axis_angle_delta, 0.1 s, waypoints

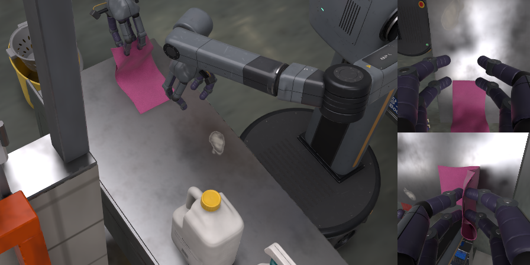R 583 -355 966, 0 40 -92, 0 -92 -40, 0, tips 22 -7 177, 22 12 176, -22 10 177, -22 -10 176. L 544 -110 972, 1 4 -100, 100 1 1, 46, tips 22 32 176, 22 -32 176, -22 -32 176, -22 32 176. Camera 1271 787 2453, -37 -43 -82, -82 58 7

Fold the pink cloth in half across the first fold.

right position: -0.1 1.5 0.0; rotation: -1.00 0.00 0.05 5.1; thumb: 0.0 2.7 -1.5; index: 0.0 -3.6 -2.2; middle: 0.0 -3.8 -2.3; ring: 0.0 3.6 -2.2
left position: -0.8 2.6 1.1; rotation: 0.39 0.67 -0.63 0.8; gripper: 5.1; thumb: 0.0 0.4 0.0; index: 0.0 -0.3 0.0; middle: 0.0 -0.3 0.0; ring: 0.0 0.4 0.0
